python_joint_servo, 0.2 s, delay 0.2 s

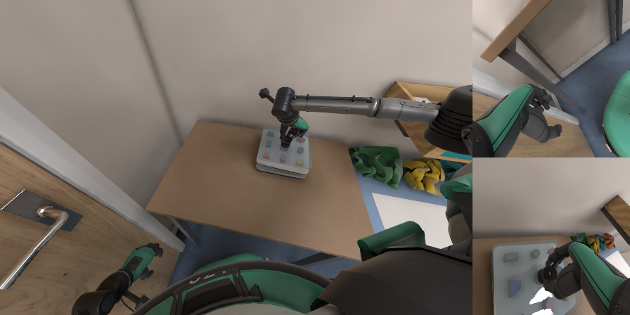R joints 87 61 -100 105 50 -94 123, 483 -351 919, 2 1 -100, 27 -96 -1, 27, tips 12 25 124, 24 65 125, 5 69 125, -10 43 56, -22 41 51. L joints -36 32 -8 108 34 -27 -20, 245 238 644, 0 1 -100, -88 47 1, 40, tips 15 -19 125, 21 -74 125, 4 -74 125, -12 -75 122, -27 -77 109. Torso joints 303. Base. Camera 105 -22 1353, 60 -19 -78, -28 -96 2
right.servo_j([1.513, 1.069, -1.737, 1.841, 0.880, -1.646, 2.145])
right.gripper.move(0.027)
right.move_thumb(0.012, 0.025, 0.124)
right.move_index(0.024, 0.065, 0.125)
right.move_middle(0.005, 0.069, 0.125)
right.move_ring(-0.010, 0.043, 0.056)
right.move_little(-0.022, 0.041, 0.051)
left.servo_j([-0.632, 0.562, -0.132, 1.885, 0.595, -0.474, -0.355])
left.gripper.move(0.040)
left.move_thumb(0.015, -0.019, 0.125)
left.move_index(0.021, -0.074, 0.125)
left.move_middle(0.004, -0.074, 0.125)
left.move_ring(-0.012, -0.075, 0.122)
left.move_little(-0.027, -0.077, 0.109)
torso.move(0.303)
base.move(0.000, 0.000, 0.000)

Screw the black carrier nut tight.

right.servo_j([1.444, 0.834, -1.610, 1.436, 1.205, -1.967, 2.713])
right.gripper.move(0.012)
right.move_thumb(0.021, 0.041, 0.120)
right.move_index(0.023, 0.060, 0.124)
right.move_middle(0.006, 0.060, 0.122)
right.move_ring(-0.010, 0.043, 0.055)
right.move_little(-0.021, 0.041, 0.051)
left.servo_j([-0.635, 0.562, -0.131, 1.888, 0.594, -0.473, -0.354])
left.move_thumb(0.015, -0.019, 0.124)
left.move_index(0.021, -0.075, 0.125)
left.move_middle(0.004, -0.075, 0.125)
